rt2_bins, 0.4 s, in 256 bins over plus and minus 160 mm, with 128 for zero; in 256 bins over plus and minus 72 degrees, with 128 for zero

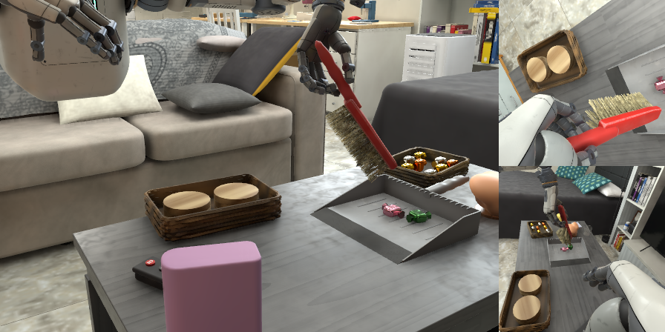R 370 -53 362, -36 31 -88, 56 83 6, 96, tips 15 -12 123, 21 106 124, 4 106 125, -13 107 122, -28 104 102. L 441 392 287, 76 -4 -65, 61 38 69, 15, tips 21 -36 123, 24 -70 125, 4 -64 122, -12 -79 122, -28 -81 109. Camera 1114 -206 427, -81 48 -32, 51 86 -1

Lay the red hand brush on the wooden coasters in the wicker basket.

0 128 128 128 128 128 128 0 128 128 128 128 128 128 128 128 128 128 128 128 128 128 128 117 121 108 141 118 75 253 128 128 128 128 128 128 128 128 128 128 128 128 128 128 128
